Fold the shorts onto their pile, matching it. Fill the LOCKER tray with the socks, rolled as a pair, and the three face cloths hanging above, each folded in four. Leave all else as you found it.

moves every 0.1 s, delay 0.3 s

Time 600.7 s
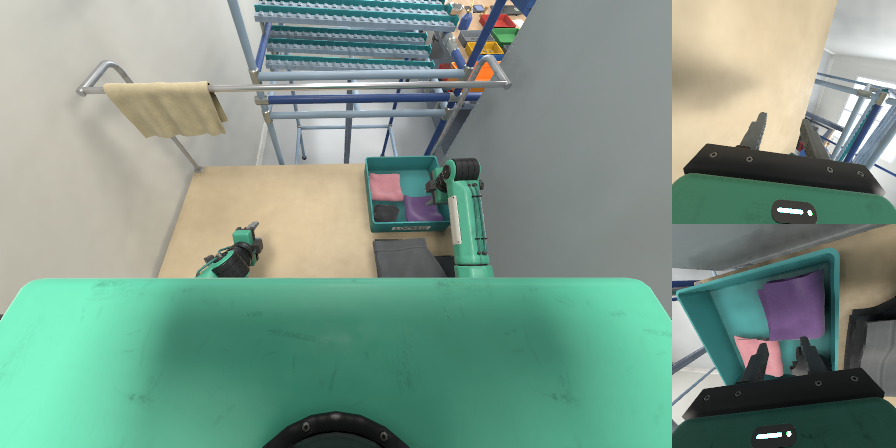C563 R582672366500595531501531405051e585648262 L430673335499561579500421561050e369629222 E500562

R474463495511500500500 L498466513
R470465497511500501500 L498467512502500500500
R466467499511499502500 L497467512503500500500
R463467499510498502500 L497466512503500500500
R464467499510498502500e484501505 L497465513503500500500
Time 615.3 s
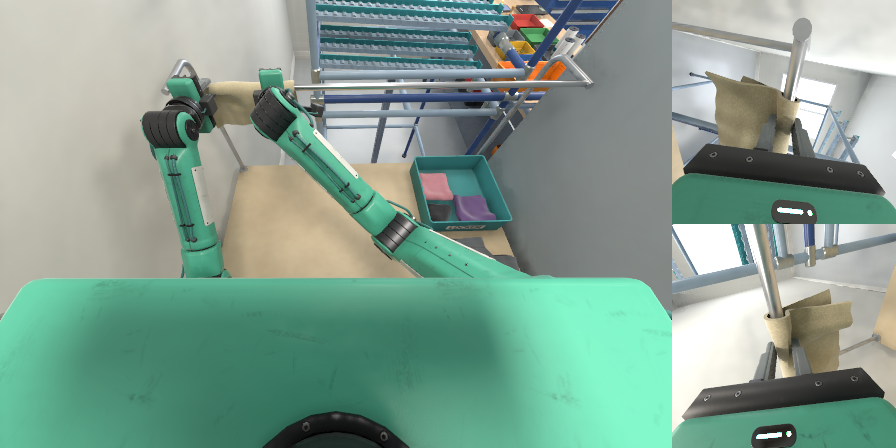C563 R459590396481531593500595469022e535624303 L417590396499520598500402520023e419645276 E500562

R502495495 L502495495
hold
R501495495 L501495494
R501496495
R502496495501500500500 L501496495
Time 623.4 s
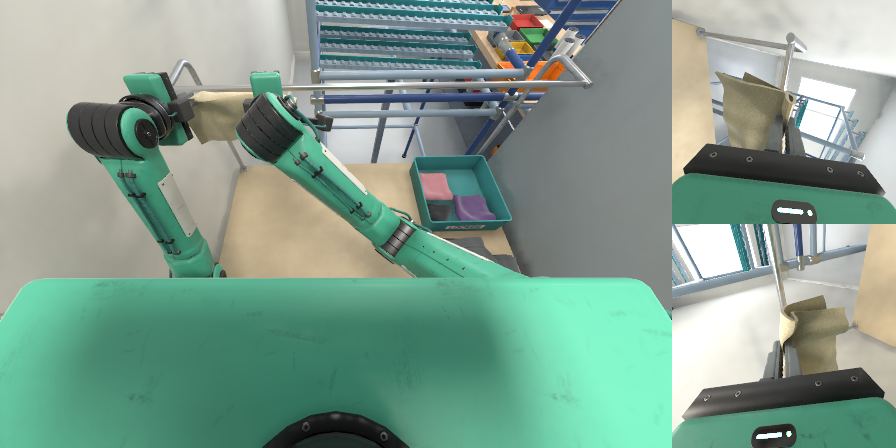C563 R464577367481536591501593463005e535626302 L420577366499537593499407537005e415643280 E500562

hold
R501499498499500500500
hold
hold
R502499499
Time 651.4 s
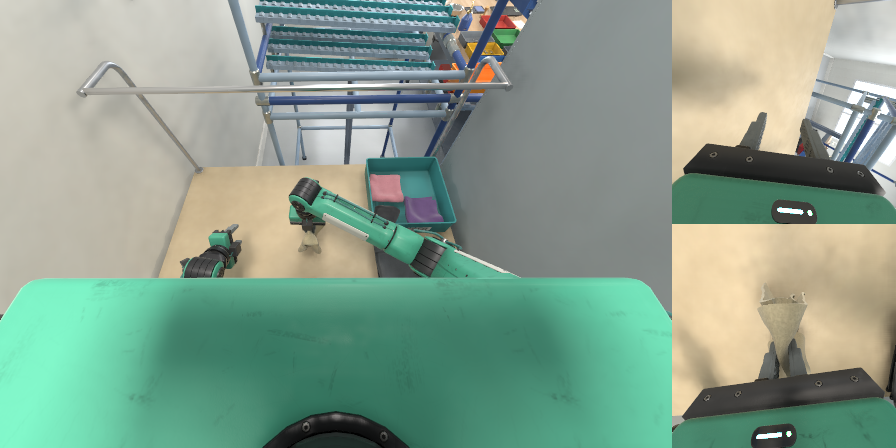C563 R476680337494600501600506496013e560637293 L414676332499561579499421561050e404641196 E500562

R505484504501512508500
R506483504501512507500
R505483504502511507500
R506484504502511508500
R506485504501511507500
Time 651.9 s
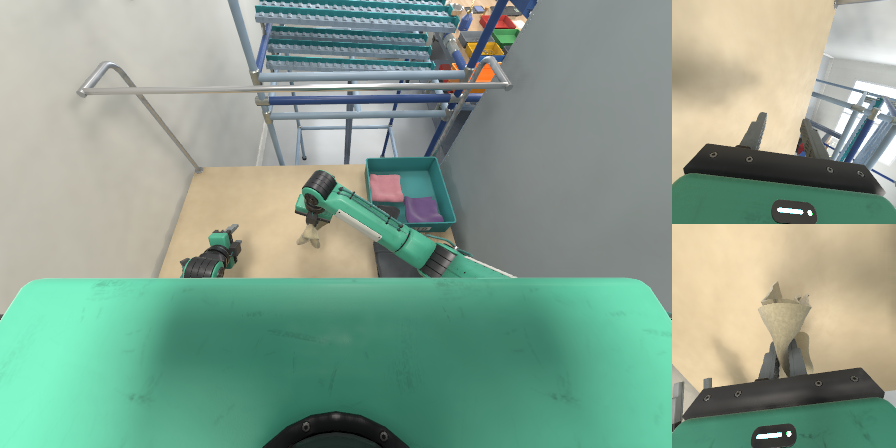C563 R478673339482598506595519477013e566639290 L414676332499561579500421561050e404641196 E500562

R504490502501507504500
hold
R501499499500501501500
hold
hold
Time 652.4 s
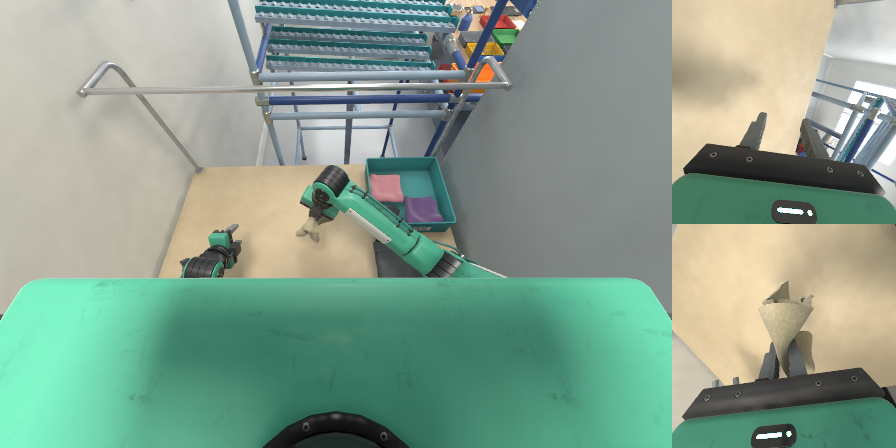C563 R480665342472595513587531461013e569641286 L414676332499561579500421561050e404641196 E500562

hold
hold
hold
R506495505502506502500
R511491512504512504500
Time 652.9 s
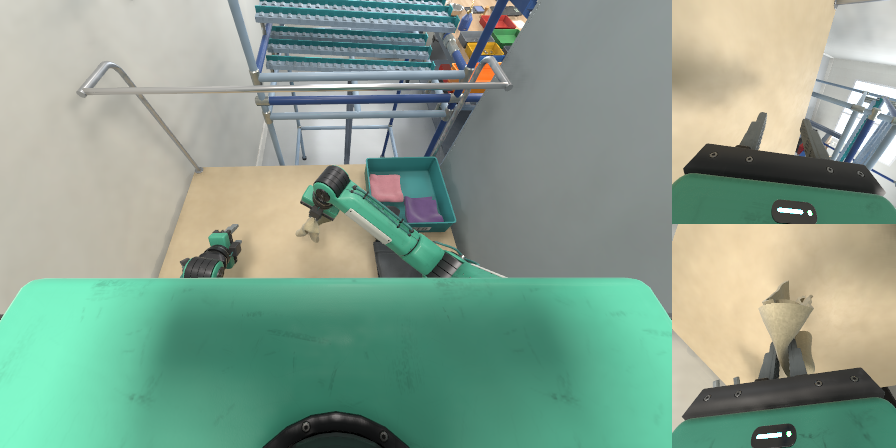C563 R480665342472595513587531461013e569642285 L414676332499561579500421561050e404641196 E500562

R515490514504515505500
R515490514504515505500
R515490514505515505500
R515490514505515505500
R515490513505514505500
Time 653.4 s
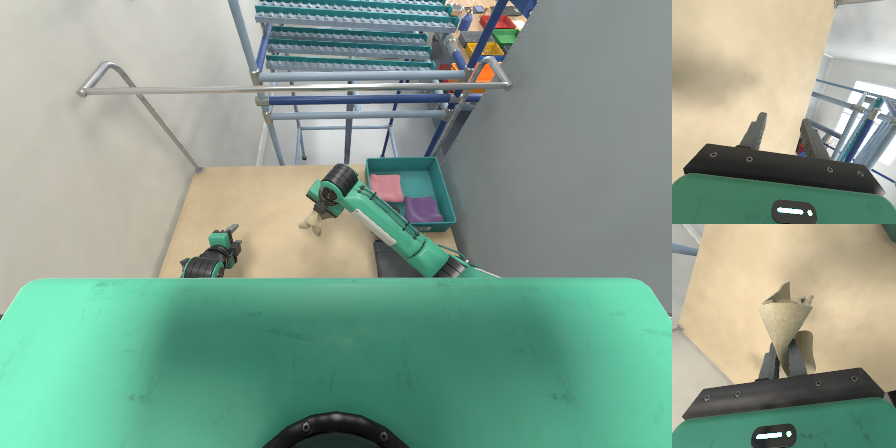C563 R484662346470593520579536450013e571643283 L414676332499561579499421561050e404641196 E500562

R515490514505514505500e506502494
R514491513504514505500
R515491513504515505500
R515490514505515505500
R516490515505514505500
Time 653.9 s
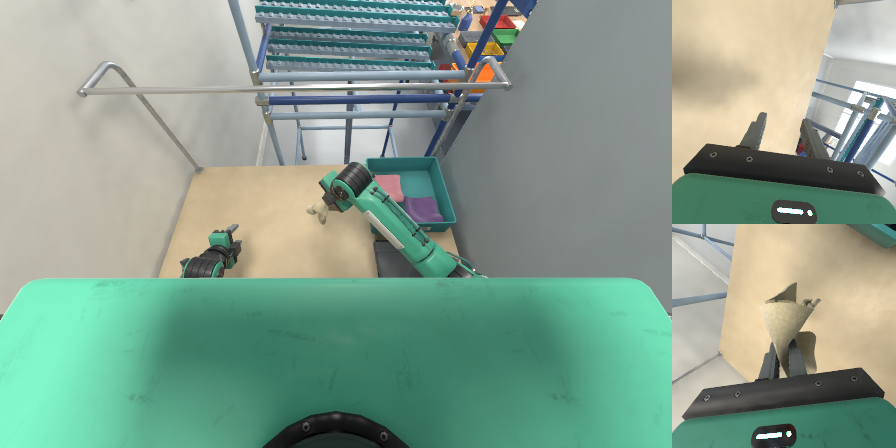C563 R492657355470587538558549434013e574645278 L414676332499561579500421561050e404641196 E500562

R518493519505514503500
R521496525505514502500
R522498528506513502500e502499503
R522498528506513502500e502498503
R522498527506513501500e499499503
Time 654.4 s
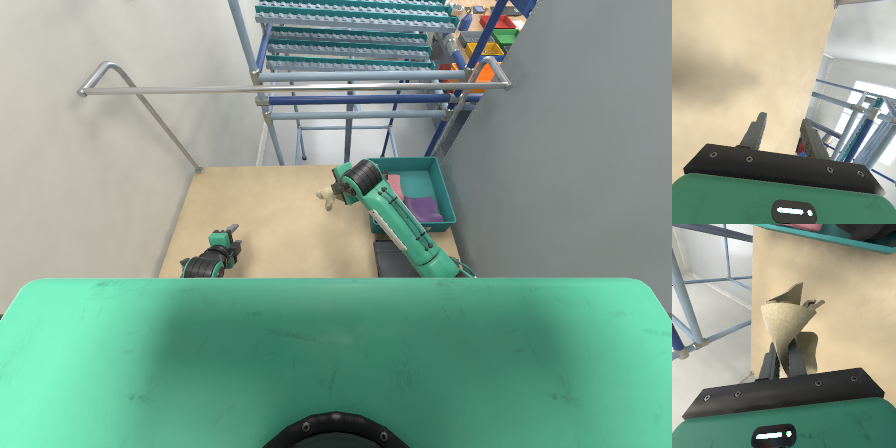C563 R501653364475582552535558426013e574646275 L414676332499561579500421561050e404641196 E500562

R522498526506513501500e497499503
R522498526506513502500e496499503
R522498526506514502500e495499504
R521498526506514502500
R520498524506512502500
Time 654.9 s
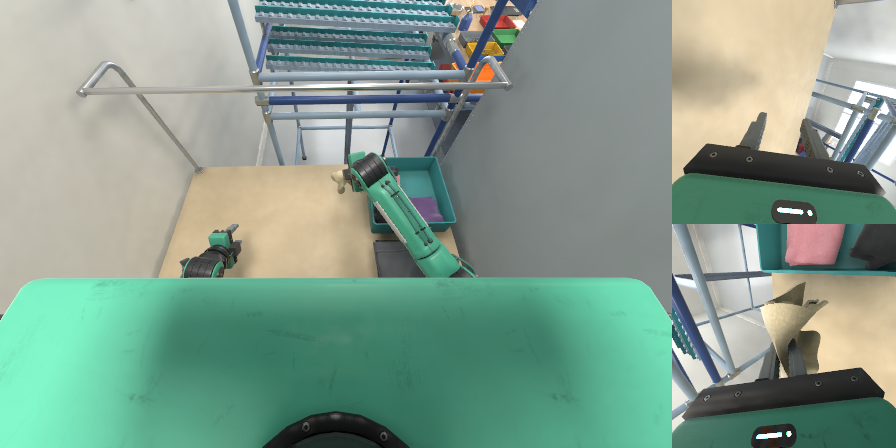C563 R513653380488575565516566426013e574645276 L414676332499561579500421561050e404641196 E500562

R513497515504507501500
hold
hold
hold
hold
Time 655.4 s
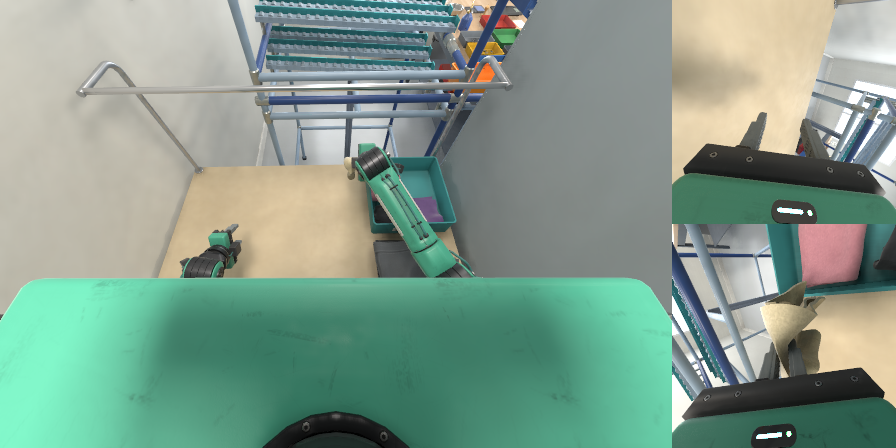C563 R522652391499570572501572431013e572645278 L414676332499561579500421561050e404641196 E500562

hold
hold
hold
hold
Re494501498
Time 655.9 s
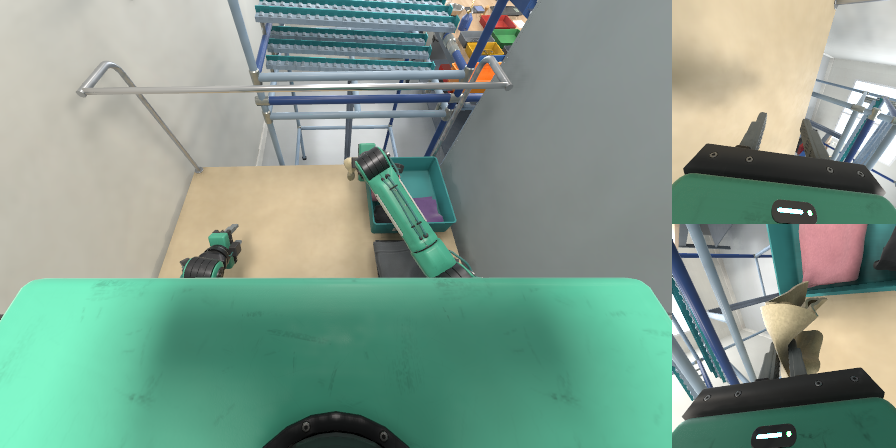C563 R522652391499569572501572431013e572645278 L414676332499561579500421561050e404641196 E500562

Re480505491
Re468508486
R500499499501501500500e464508485
Re463506486
Re465503487
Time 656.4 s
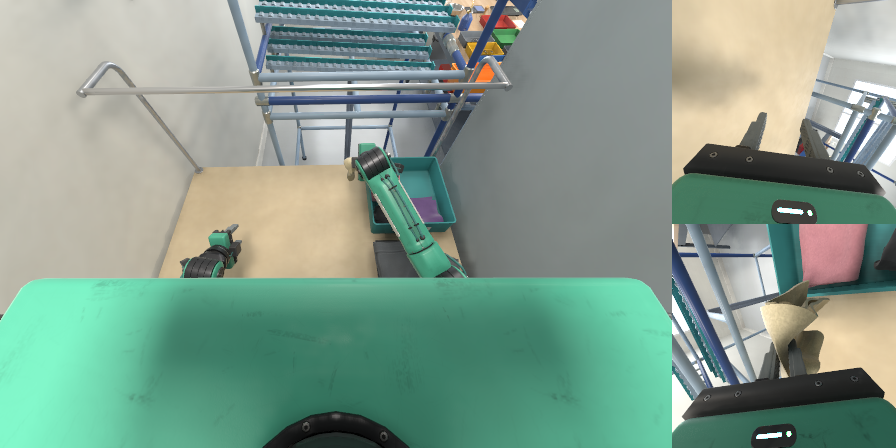C563 R522652391498570572501572430013e568646277 L414676332499561579500421561050e404641196 E500562

hold
R502500498
hold
hold
hold
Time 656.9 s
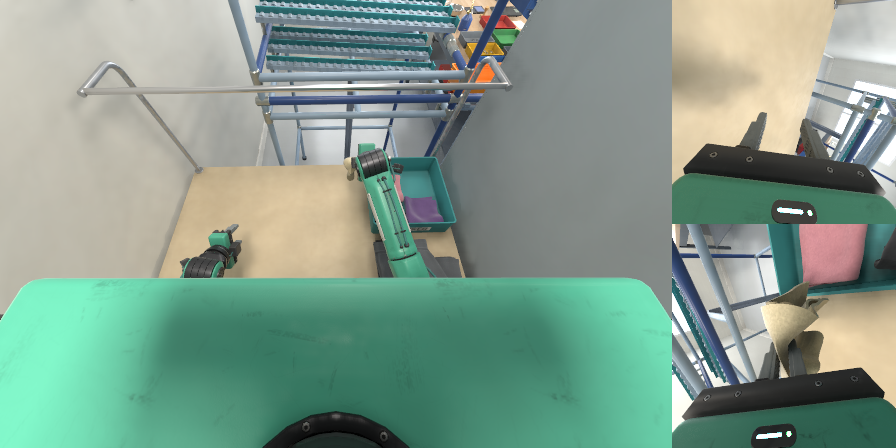C563 R522652391499569572501572431013e552649270 L414676332499561579499421561050e404641196 E500562

hold
hold
hold
hold
hold
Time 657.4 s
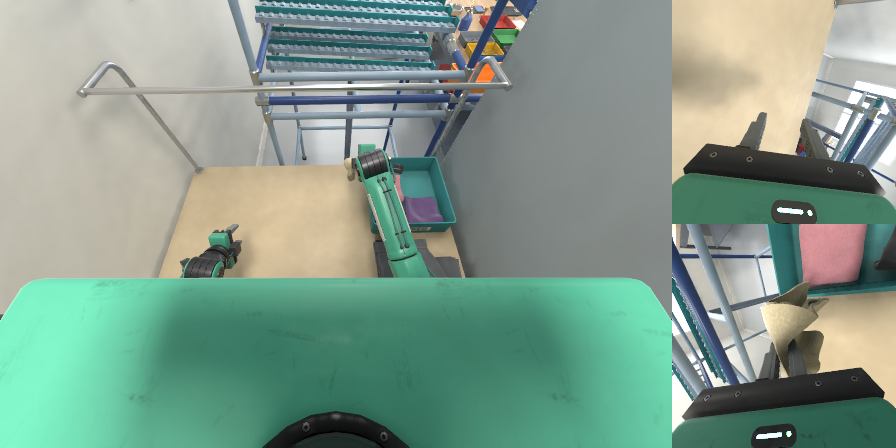C563 R522652391499569572501572431013e552649270 L414676332499561579499421561050e404641196 E500562

hold
hold
R513499506
R525499514502500501500
R531498517
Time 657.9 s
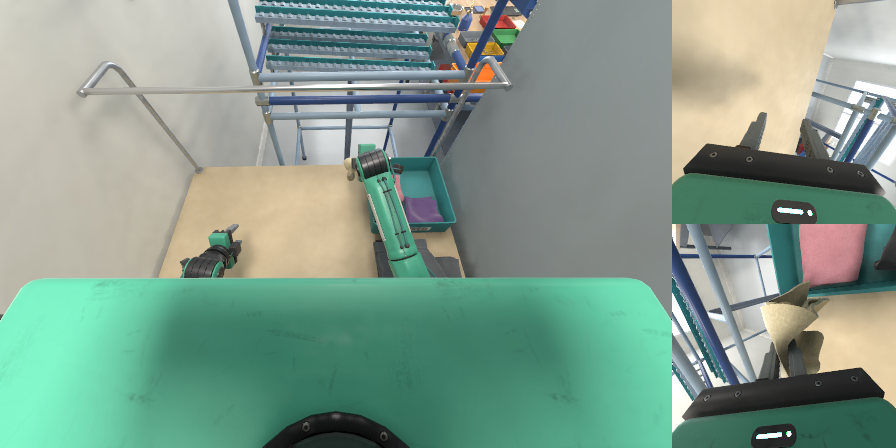C563 R522652391499569572501572431013e552649270 L414676332499561579499421561050e404641196 E500562

R532499516502501500500
R531499515503501500500
R531498515503500500500
R531498516503500500500
R532499516
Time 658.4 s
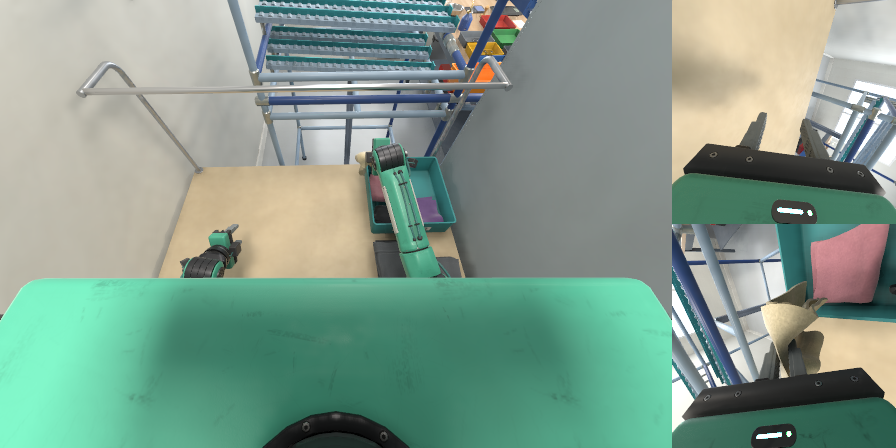C563 R534652398499568573501573432013e558648273 L414676332499561579500421561050e404641196 E500562

R530499516503500501500
R530499516e520494510
R530499516503500500500
R531498516
R531499516502500500500
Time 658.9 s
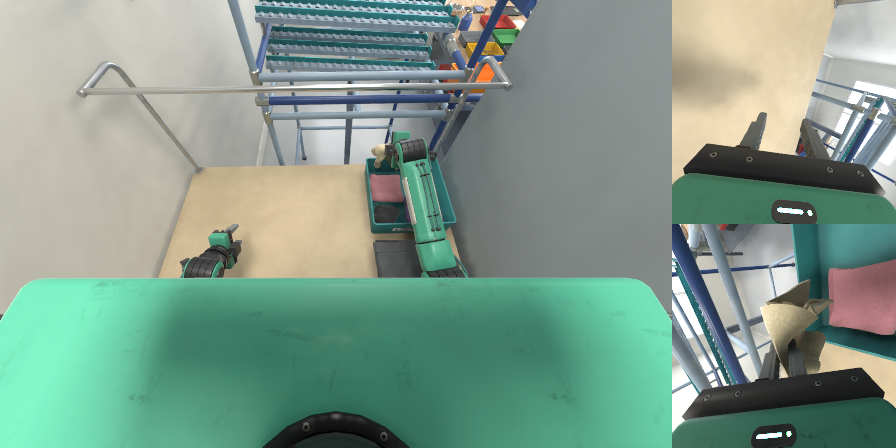C563 R552652408499564577500577436013e567646278 L414676332499561579500421561050e404641196 E500562

R530499516503500500500
R528499517
R526500518503500500500
R525499519503500500500
R524499519503500501500
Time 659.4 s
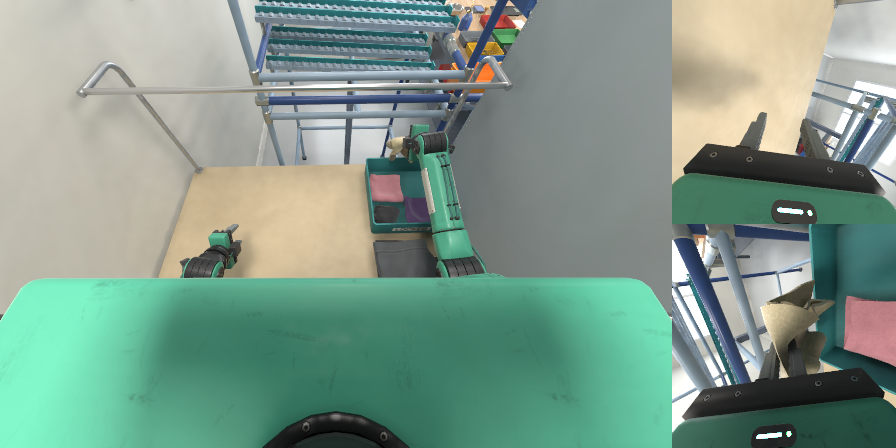C563 R568652417499562579501579438013e576642283 L414676332499561579500421561050e404641196 E500562

R524498519503501500500e513487515
R525499519503501500500e513486515
R525500519503500500500e510486516
R523500519503500500500
R513504517503500500500
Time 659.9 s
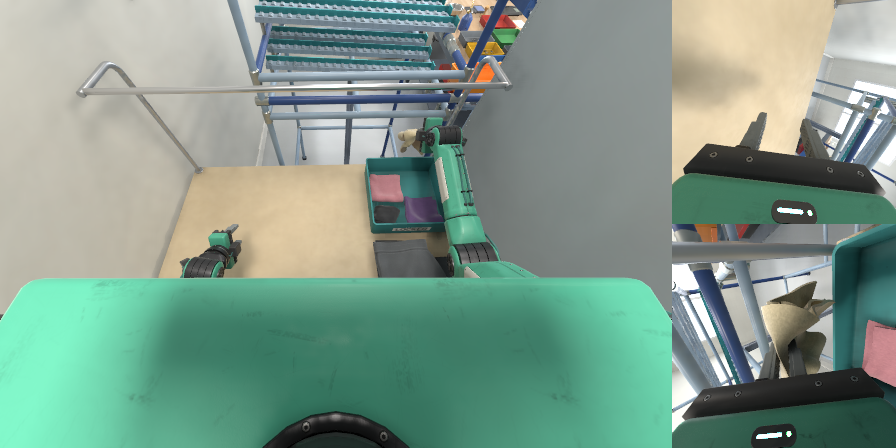C563 R581653428499558581500581442013e583636290 L414676332499561579500421561050e404641196 E500562

R504509514
R499512513502500500500
R498511512
R499506506
R500500501
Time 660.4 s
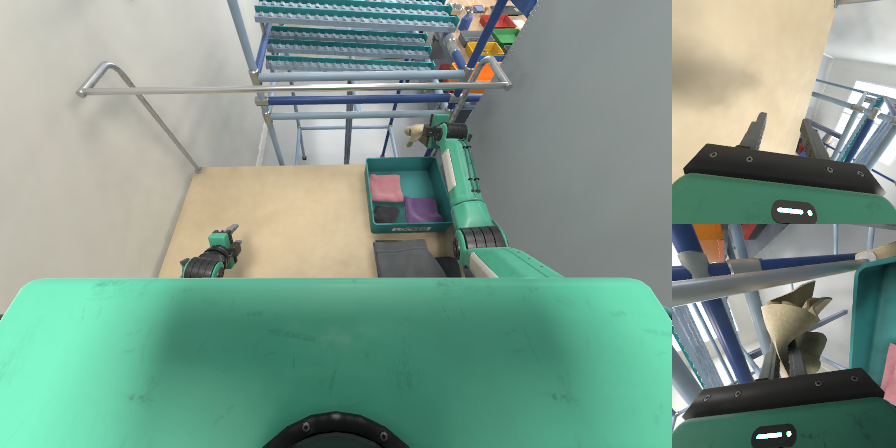C563 R589656438499555583501583445013e585629298 L414676332499561579500421561050e403641196 E500562

hold
hold
hold
R500499499501500500500
R500499499
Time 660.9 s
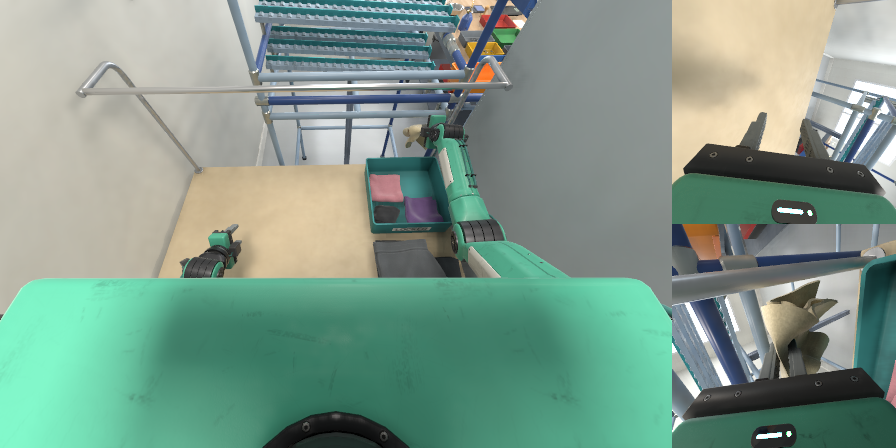C563 R589659440499555584500584445013e584627301 L414676332499561579500421561050e403641196 E500562

hold
hold
hold
hold
hold
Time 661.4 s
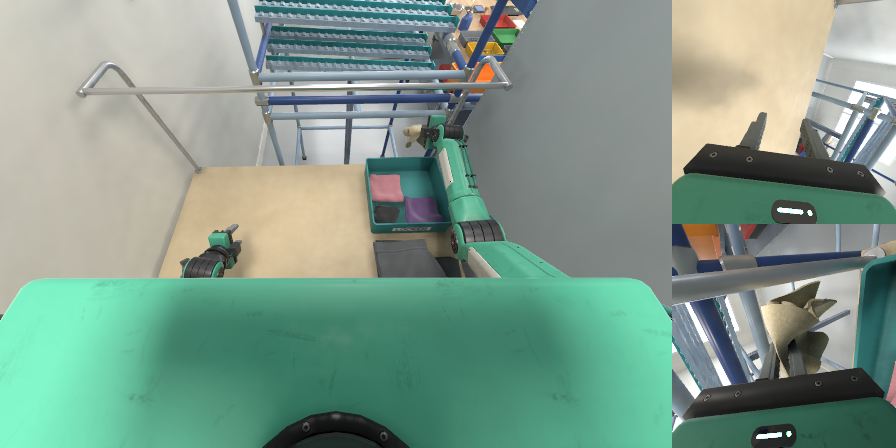C563 R589659440499554584501584446013e584627301 L414676332499561579500421561050e403641196 E500562

hold
R497504497500501500500
R495510496500503500500
R493513495500503500500
R493511495500503500500
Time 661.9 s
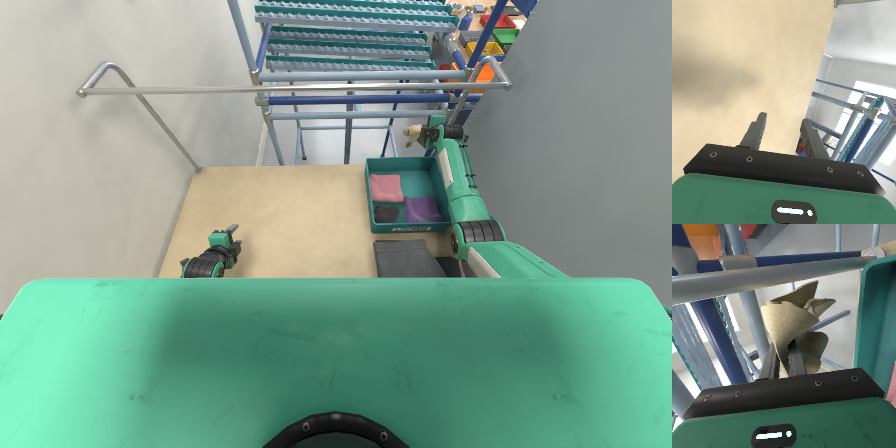C563 R589659440499554584501584446013e584627301 L414676332499561579500421561050e404641196 E500562

R494511495500503500500
R495512494500504500500
R496509490500504501500
R499504487500503501500
R501502485499503500500
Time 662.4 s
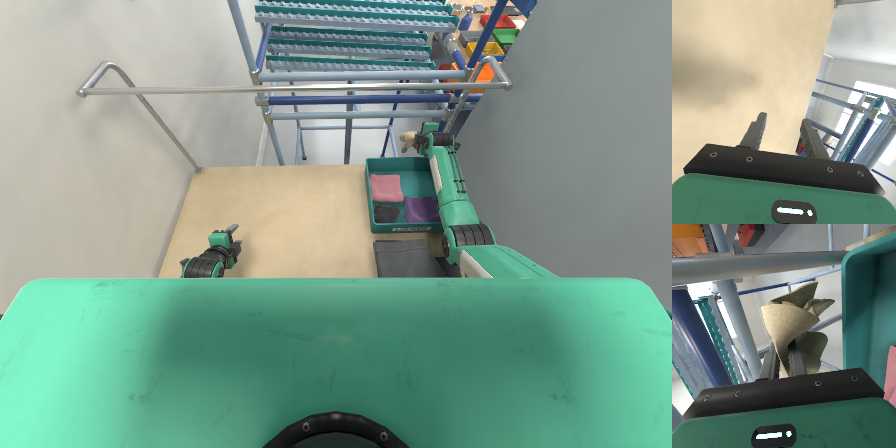C563 R586666438504555583498583445013e579629300 L414676332499561579500421561050e404641196 E500562

R501502484499503500500
R500502485500503500500
R500503485500503501500e498508489
R501505487499502501500e502506491
R504507490499500500500
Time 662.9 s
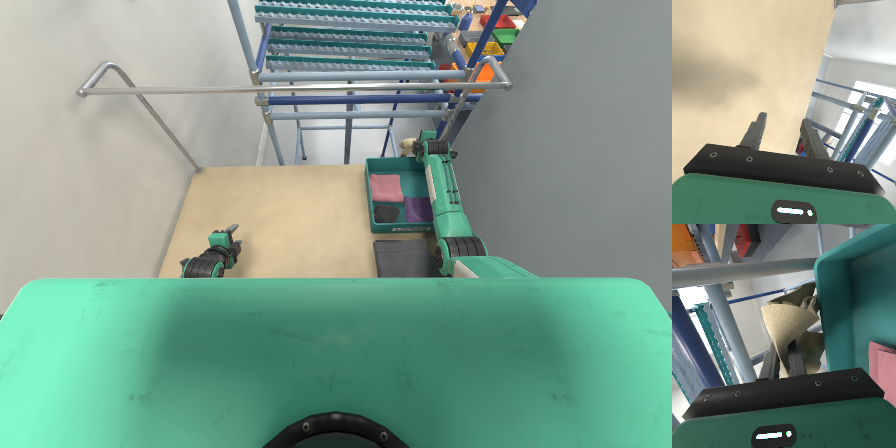C563 R585669431508557582494582444013e576635294 L414676332499561579500421561050e404641196 E500562

R504508491499499500504
R504508491498499501500
R504508491498499501500
R504508490498498500500
R504509490498497500500
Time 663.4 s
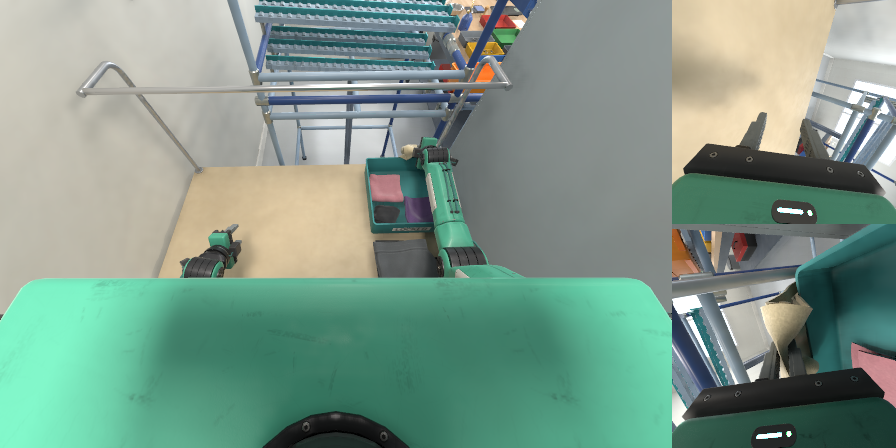C563 R586673426509558581493581442013e576638289 L414676332499561579500421561050e403641196 E500562

R504509491497497501500
R504509492496497501500
R504509492496497500500
R502506494
hold
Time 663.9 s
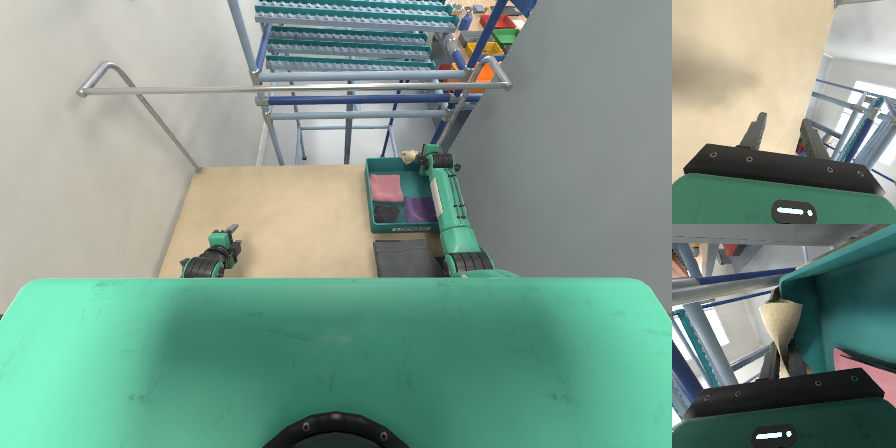C563 R588678422506562579495579439013e580639285 L414676332499561579500421561050e404641196 E500562

hold
hold
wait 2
R501504493497498500500
R502508488495497500500
R503510486494496500500
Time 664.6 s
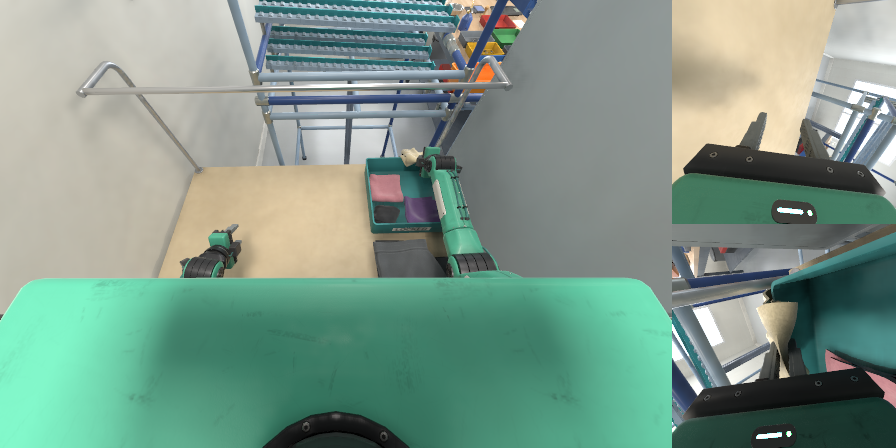C563 R589680420503564577497577436013e582639285 L414676332499561579500421561050e404641196 E500562

R502511486493496500500
R501511487492498500500
R500511489491499500500
R501510489491500500500
R501510489490500500500
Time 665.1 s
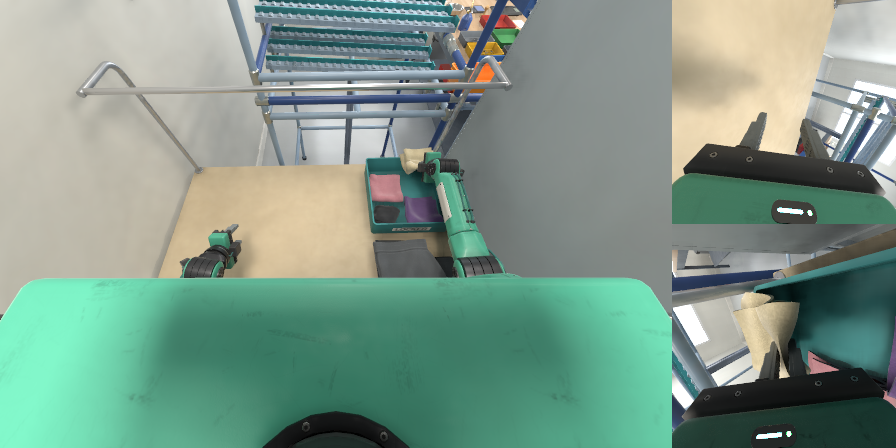C563 R590686414499571570501570429013e586640283 L414676332499561579500421561050e403641196 E500562

R501510488490500500500
R501510488490500500500
R501512487489500499500
R501512488489500499500
R500512488488500500500
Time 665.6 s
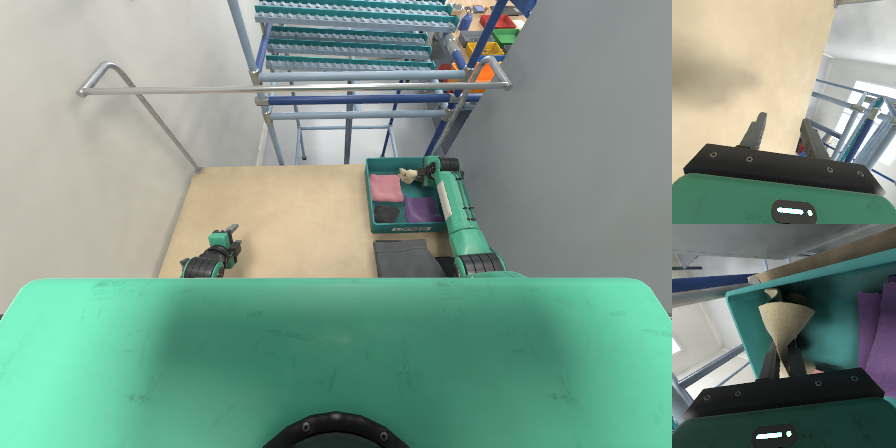C563 R590691409499581558501559419013e586639284 L414676332499561579500421561050e403641196 E500562

R500511489489500500500
R500507492493500500500
hold
hold
hold
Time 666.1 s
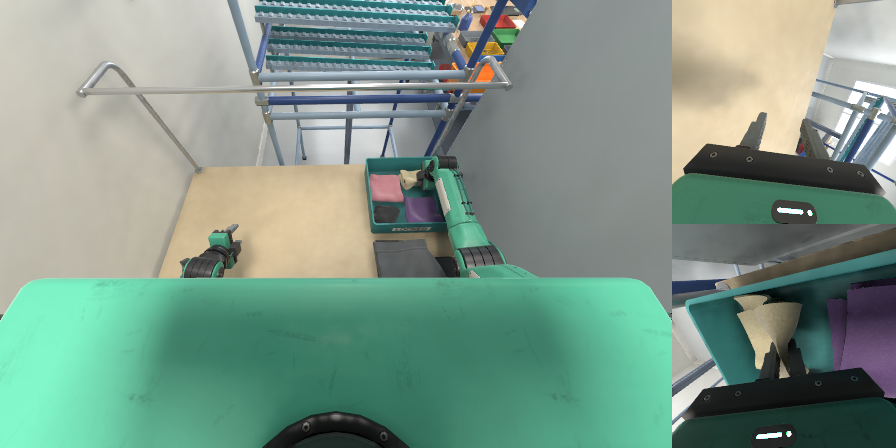C563 R590699402499592540501540408012e586636288 L414676332499561579500421561050e404641196 E500562

hold
hold
R499499499
hold
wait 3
R499502496496500500500
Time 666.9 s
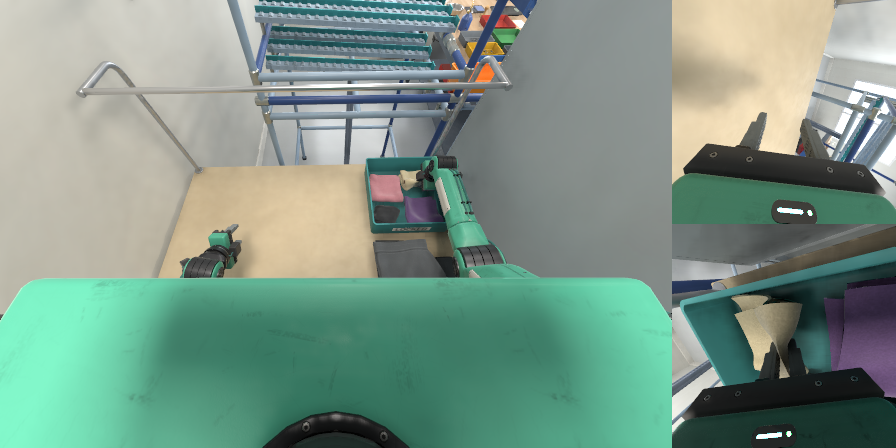C563 R590699402499592539501539408012e586636288 L414676332499561579500421561050e403641196 E500562

R499504492493500500500
R499504491492500500500
R499505489492500500500
R499505490492500499500
R499505491492500499500
hold
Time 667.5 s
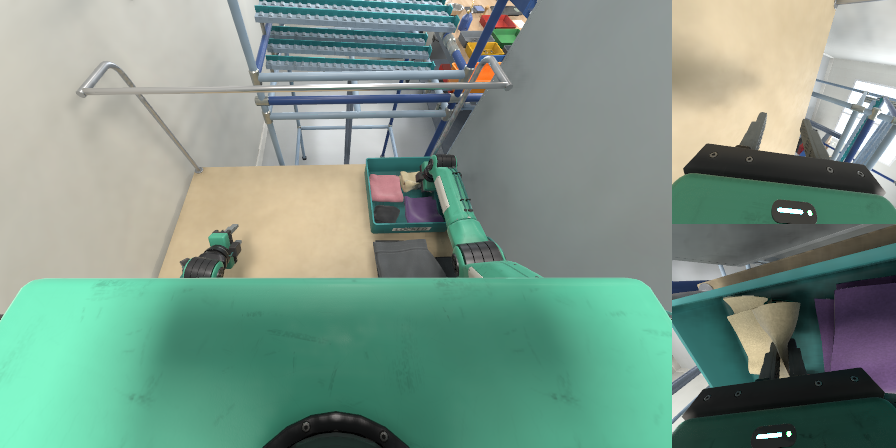C563 R590701400499595531501531405012e585635290 L414676332499561579500421561050e404641196 E500562

R500500497
hold
hold
R500500499499500500500
hold
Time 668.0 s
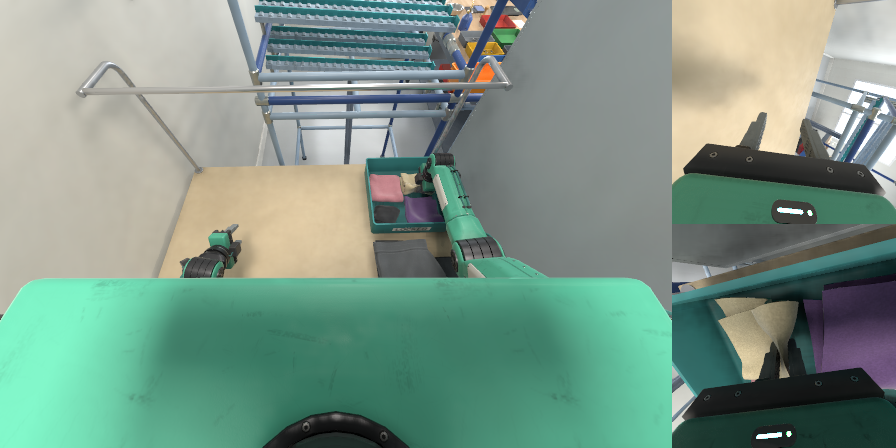C563 R589703397500597523501523403012e585634292 L414676332499561579500421561050e404641196 E500562

R499499498499500500536
R500499496
R500499496499500500500
hold
hold
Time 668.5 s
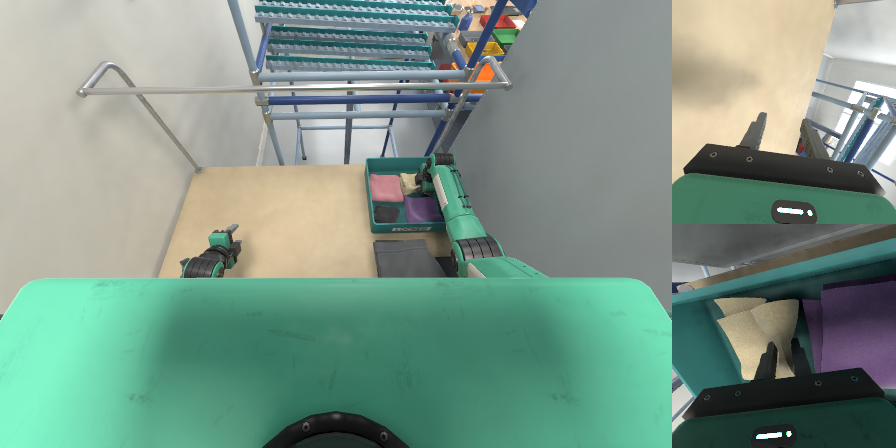C563 R589703397500598522501522402032e585634293 L414676332499561579500421561050e404641196 E500562

hold
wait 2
R500491498e505499499
R500483496
R500480495501500500500
R499481495502500500500
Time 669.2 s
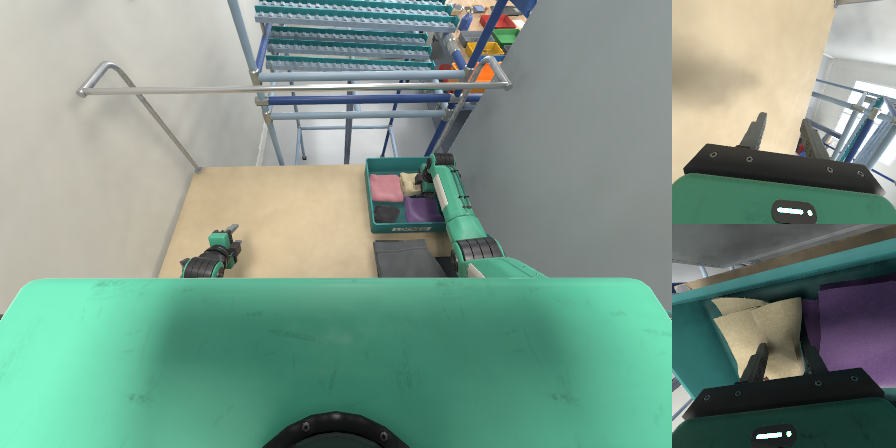C563 R589703396500598521501521402048e585634292 L414676332499561579500421561050e403641196 E500562

R496478495503500500500
R493474495504500500500
R493472495505500501500
R493473495506500501500
R493473495506500500500
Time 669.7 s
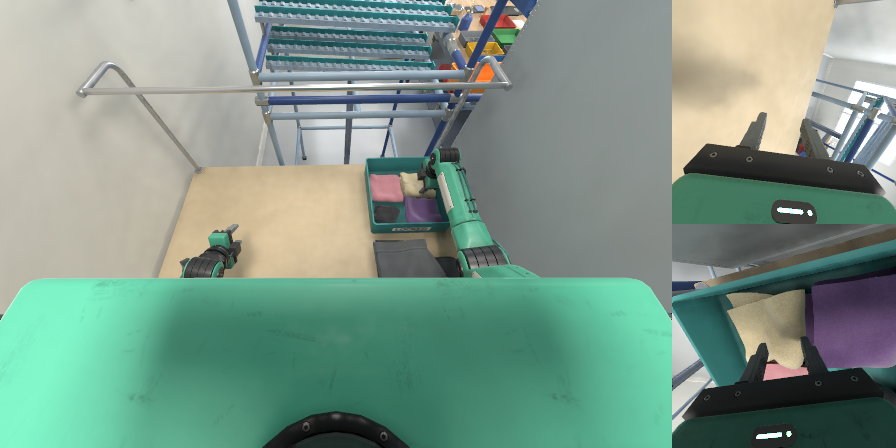C563 R588692394500597525501525403048e588636288 L414676332499561579500421561050e403641196 E500562

R493475495505500500500
R496484497
R499494498
hold
hold
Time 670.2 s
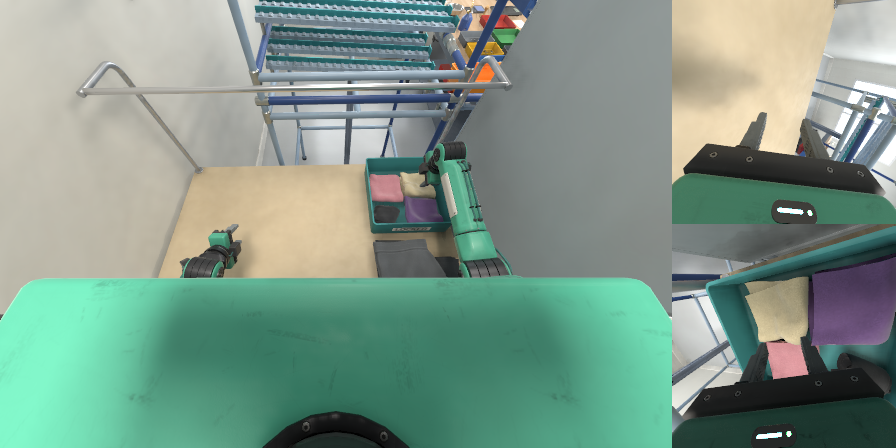C563 R584679392500594534501534406048e589639281 L414676332499561579500421561050e403641196 E500562

R489491492504500500540
R479481485507500500540e499509482
R475477482508500500536
R476478483508500500500
R475480484507500500500
